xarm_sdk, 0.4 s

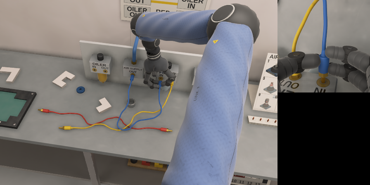R 908 -201 1014, -2 -25 -97, 2 97 -25, 8, tips 0 -16 157, 15 11 160, -15 17 160. Base. Camera 77 -196 1883, 66 8 -75, 16 -99 3
arm.set_servo_cartesian([907.6, -200.6, 1014.5, -165.4, -1.0, 178.6])
arm.set_gripper_position(44)
arm.move_thumb(0.0, -16.3, 156.8)
arm.move_index(15.2, 11.2, 160.1)
arm.move_middle(-15.2, 17.0, 159.8)
base.move(0.0, 0.0, 0.0)

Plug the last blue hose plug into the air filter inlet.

arm.set_servo_cartesian([912.5, -200.2, 1014.8, -165.3, -0.9, 178.6])
arm.set_gripper_position(0)
arm.move_thumb(0.0, 2.9, 145.0)
arm.move_index(15.2, -8.1, 148.2)
arm.move_middle(-15.2, -0.4, 150.4)
base.move(0.0, 0.2, 0.0)
